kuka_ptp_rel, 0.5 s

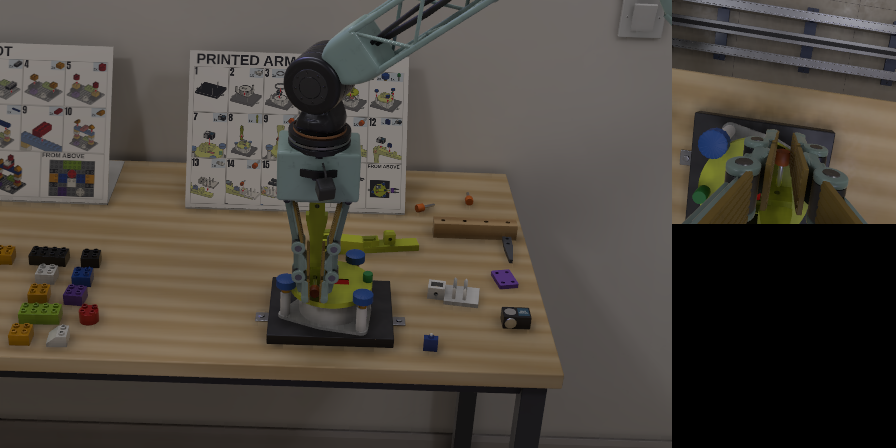R joints 20 43 86 0 50 69, 847 -296 907, 0 0 -100, 100 1 0, 14. Torso joints 42. Base. Camera 836 1162 1813, -1 -88 -48, -100 -1 4

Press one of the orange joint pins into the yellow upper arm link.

PTP_REL {A1 -0.06, A2 -0.14, A3 0.18, A4 -1.38, A5 -0.47, A6 0.45}
GRIP(0.2)
